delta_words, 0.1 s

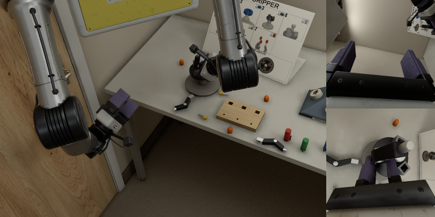R 65 970 1086, -44 66 61, 46 -42 78, 24. L -180 810 787, 69 -37 62, 11 90 42, 94. Base. Camera 1100, -6 73 68, 100 9 0

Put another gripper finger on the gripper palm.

R right 4 up 5 near 4 B500500500
